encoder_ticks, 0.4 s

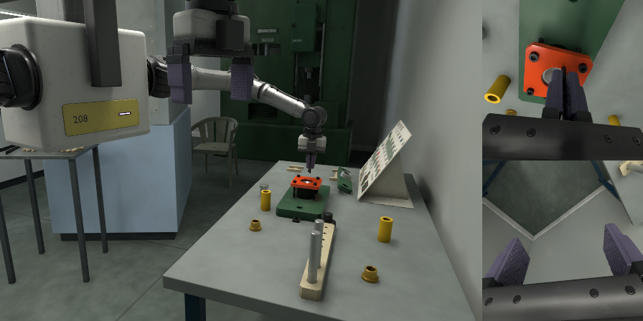R joints 107 33 -86 99 106 -100 86, 504 -125 1258, 0 0 -100, 30 96 0, 94. L joints 61 87 -81 89 88 -70 -71, 392 624 963, -1 0 -100, 96 27 -1, 5. Torso joints 412. Base. Camera 791 -517 1288, -50 82 -26, 85 52 1
3261,2420,1064,3177,3253,911,3021,94,2739,3036,1127,3066,3055,1248,1235,5,412,0,0,2048

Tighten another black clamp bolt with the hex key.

3261,2420,1064,3176,3253,911,3021,94,2735,3009,1147,3026,3053,1235,1544,0,412,0,0,2048
